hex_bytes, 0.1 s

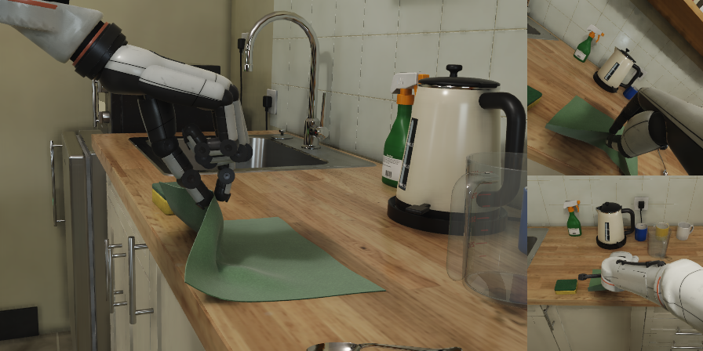R -60 162 676, 24 97 7, 92 -25 29, 0, tips 21 57 177, 23 80 178, 9 62 106, -14 57 94, -30 55 85. Camera 1156, 1 21 98, 100 -3 0

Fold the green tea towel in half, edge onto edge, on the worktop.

80481C7F481E80E7F6FFF8008118018017E9801800800800800800800800800800
